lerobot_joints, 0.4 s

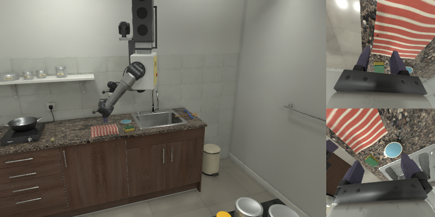R joints 11 44 -29 122 45 -104 43, 370 -280 261, 0 0 -100, 0 -100 0, 94. L joints 39 5 -79 83 39 -87 95, 394 -66 144, 0 0 -100, 37 -93 1, 50. Torso joints 698. Base. Camera -258 1824 892, 5 -95 -31, -100 -6 0
{"right_j1.pos": 11.0, "right_j2.pos": 43.9, "right_j3.pos": -28.7, "right_j4.pos": 122.2, "right_j5.pos": 45.2, "right_j6.pos": -104.0, "right_j7.pos": 43.1, "right_grip.pos": 100, "left_j1.pos": 38.7, "left_j2.pos": 5.4, "left_j3.pos": -78.6, "left_j4.pos": 82.6, "left_j5.pos": 38.8, "left_j6.pos": -86.9, "left_j7.pos": 95.1, "left_grip.pos": 54, "t1.pos": 698.4, "forward.pos": 0.0, "left.pos": 0.0, "turn_left.pos": 0.0}

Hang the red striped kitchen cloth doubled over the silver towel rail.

{"right_j1.pos": 11.0, "right_j2.pos": 43.9, "right_j3.pos": -28.7, "right_j4.pos": 122.2, "right_j5.pos": 45.2, "right_j6.pos": -104.0, "right_j7.pos": 43.1, "right_grip.pos": 100, "left_j1.pos": 38.4, "left_j2.pos": 4.9, "left_j3.pos": -78.8, "left_j4.pos": 81.0, "left_j5.pos": 38.5, "left_j6.pos": -85.7, "left_j7.pos": 94.5, "left_grip.pos": 54, "t1.pos": 698.3, "forward.pos": 0.0, "left.pos": 0.0, "turn_left.pos": 0.0}
